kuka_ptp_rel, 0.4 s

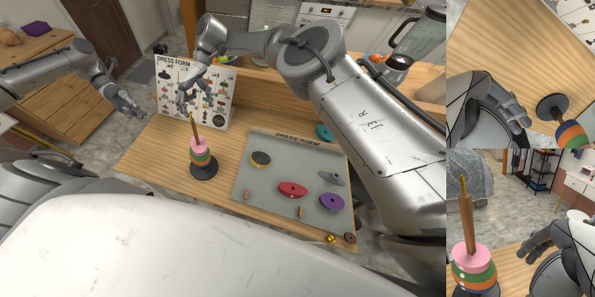R joints 103 -5 -113 35 -12 89 99, 482 236 261, -27 -30 -91, -68 73 -4, 81, tips 11 2 134, 26 99 135, 7 100 136, -11 43 71. L joints 13 86 -18 91 134 -95 78, 426 469 226, -31 -95 -7, -2 -7 100, 27, tips 14 -23 134, 25 -66 137, 7 -67 137, -11 -43 72. Torso joints 813. Base. Camera 120 26 656, 49 16 -86, 31 -95 0

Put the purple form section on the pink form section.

R: PTP_REL {A1 -4.11, A2 11.57, A3 2.79, A4 14.26, A5 0.11, A6 -10.43, A7 6.07}
R: GRIP(84.2)
R: SET_index({index_x 0.0, index_y 1.0, index_z 0.0})
L: PTP_REL {A1 -0.06, A2 0.04, A3 0.03, A4 0.03, A5 0.04, A6 0.03, A7 -0.03}
L: GRIP(27.4)
